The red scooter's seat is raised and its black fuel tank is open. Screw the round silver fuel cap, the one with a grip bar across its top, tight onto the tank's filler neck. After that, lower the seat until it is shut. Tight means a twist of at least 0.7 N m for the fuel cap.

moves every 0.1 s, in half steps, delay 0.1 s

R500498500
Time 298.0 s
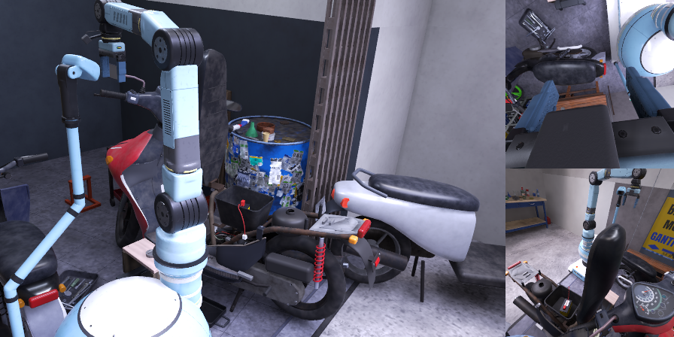C523 R383581643500600500575500434094e455538561

R501504502500498500500
R503514510500496500500
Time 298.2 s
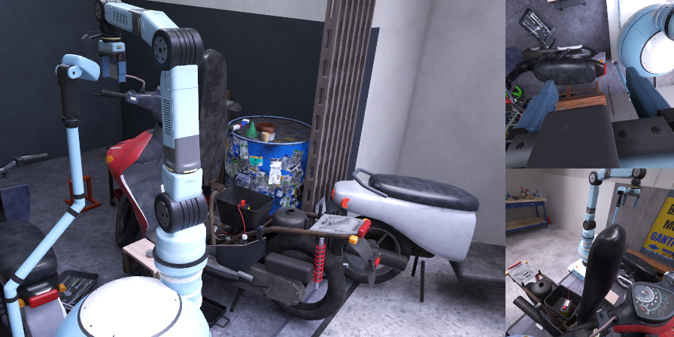C523 R383581643500600500575500434094e455538560

R505532519500492500500
R508552531500488500500
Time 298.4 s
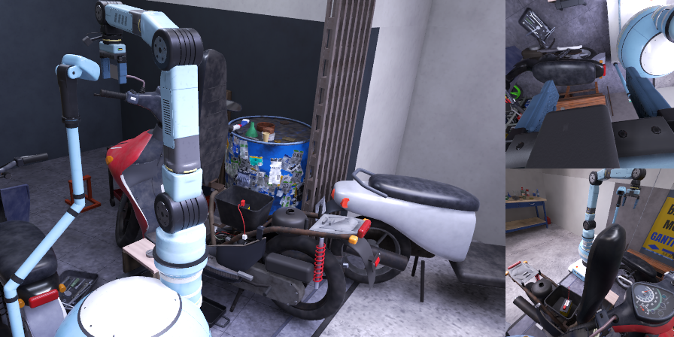C523 R383584645500600500577500436094e455538561

R511570543500484500500
R515584550500482500500
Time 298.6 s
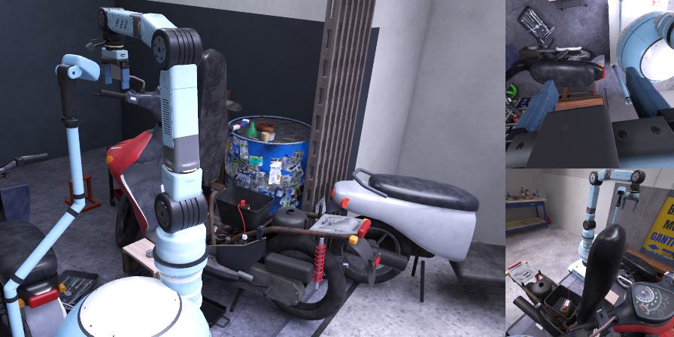C523 R384590648500600500580500440094e454538562

R516592552500480500500
R516592552500478500500
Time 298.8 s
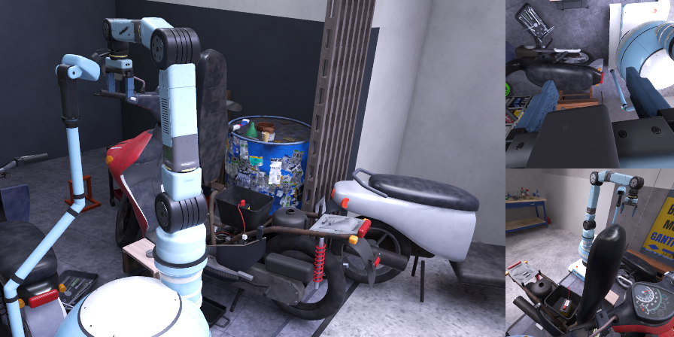C523 R386600654500600500584500446094e453539564

R513592550500478500500
R513594548502480499500
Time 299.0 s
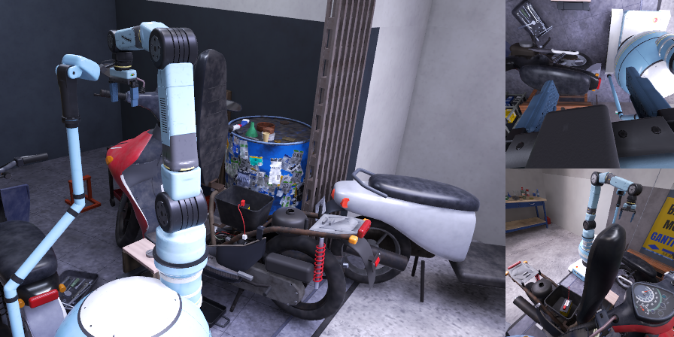C523 R388610660500600499588500453094e451539568

R515594548502480499500
R514594546500480500500
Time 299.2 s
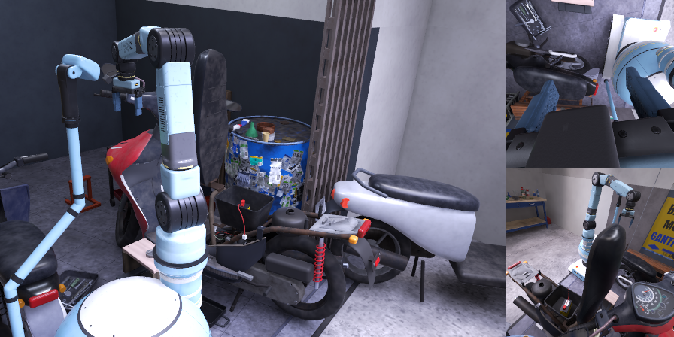C523 R389621665500600500591500460094e448540572

R514596546501480502500
R512596544502478501500
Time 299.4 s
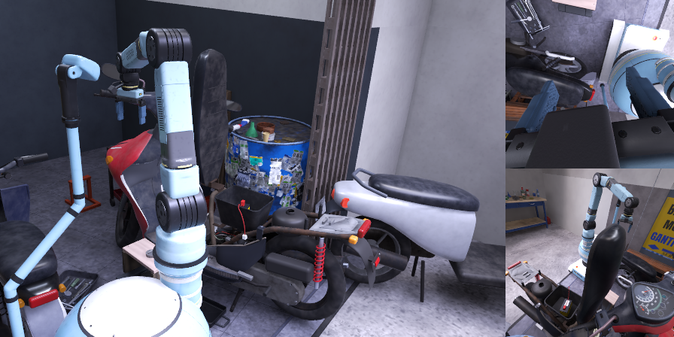C523 R391631670500600499594500467094e446541578

R512596544502478499500
R511596543500480500500e467518556
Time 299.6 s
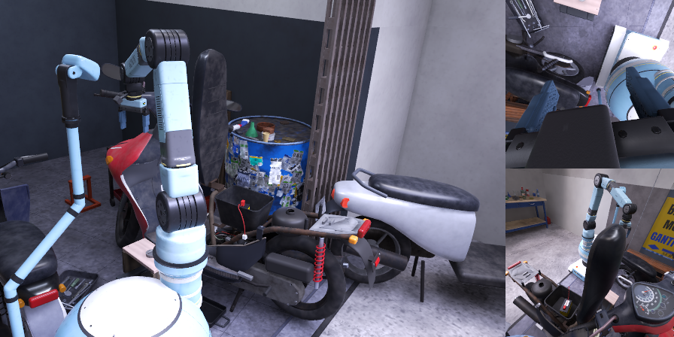C523 R392642675500600500597500475094e443542583

R513596540500480500500
R510598539502478499500
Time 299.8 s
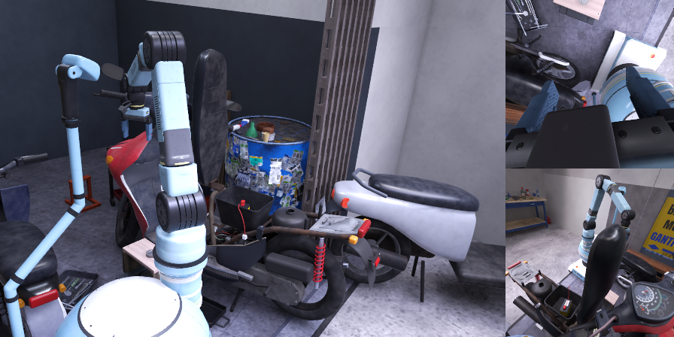C523 R393653679500600499598500482094e440544590

R512600538502478499500
R512600536500480500500
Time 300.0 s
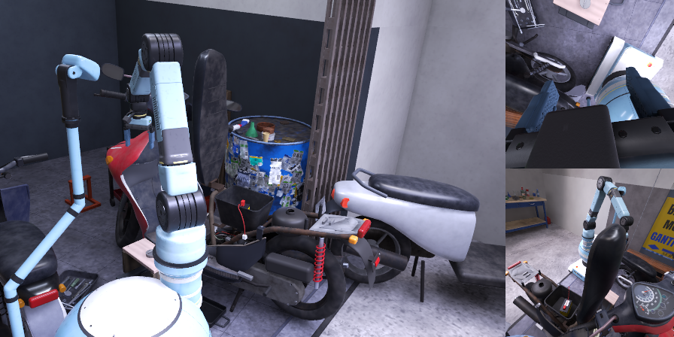C523 R394664684500600500600500490094e437547596

R509600535500480500500
R509600535500480500500
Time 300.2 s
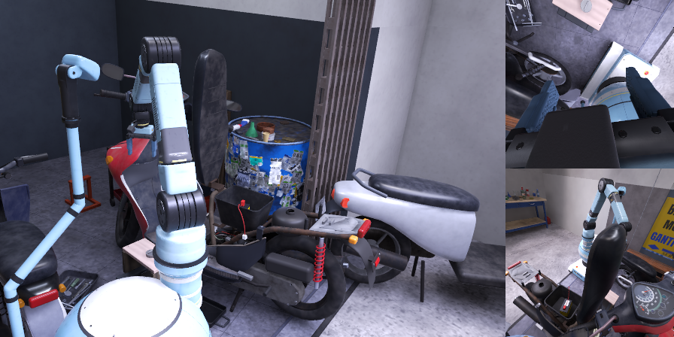C523 R396675688500600499600500498094e434550604

R508600531502478501500
R510602530502480501500
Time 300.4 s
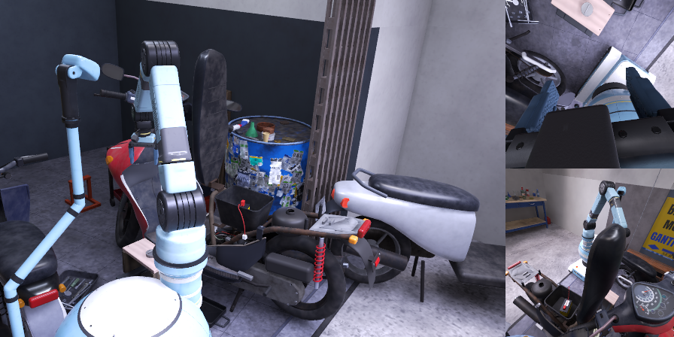C523 R397686691500600499600500505094e432554612

R510602529500480500500
R507602527500480500500
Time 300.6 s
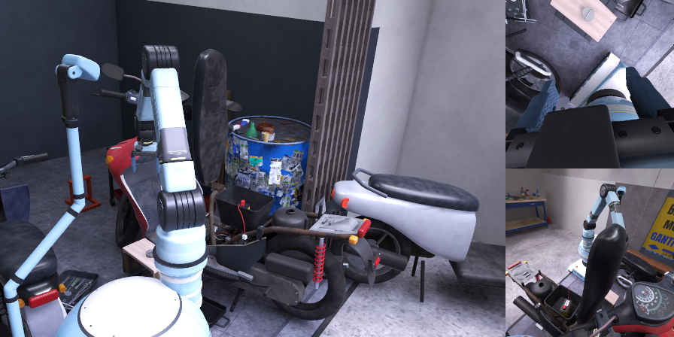C523 R398697695500600500599500513094e431559620

R507602525502478499500
R507602525502478499500
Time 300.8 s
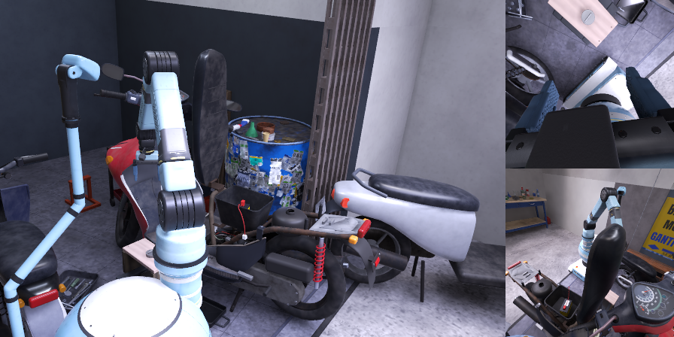C523 R398708697500600499598500521094e429565628

R506604523501480502500
R505604519501480502500
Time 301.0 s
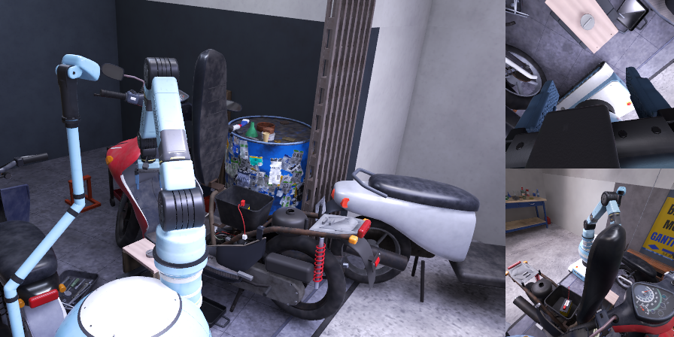C523 R399720700500600500596500529094e428572636

R507604519500480500500
R505604517502478499500
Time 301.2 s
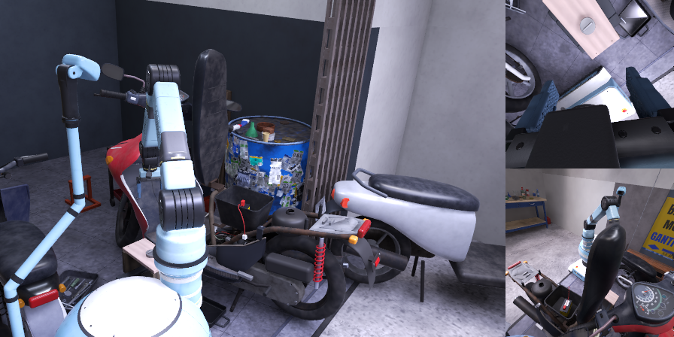C523 R400731702500600499593500536094e428579644

R504606515502480499500
R504606514500480500500
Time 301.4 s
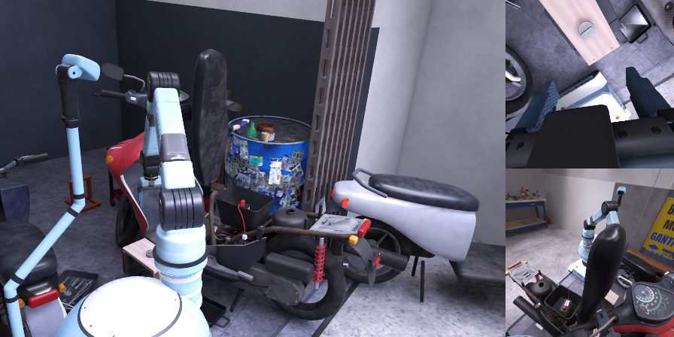C523 R400743704500600500590500543094e426587651

R503606512500480500500
R503604510502480501500
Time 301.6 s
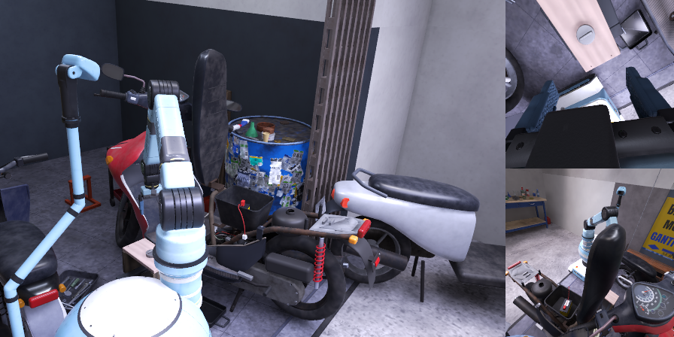C523 R401755706500600499587500550094e425596657

R502604506502484501500
R503606505500488500500
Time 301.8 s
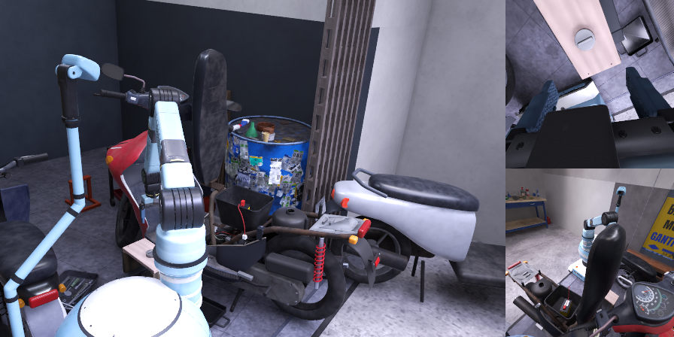C523 R401766707500600500583500556094e425605662

R502600506500492500500
R501588504502494499500
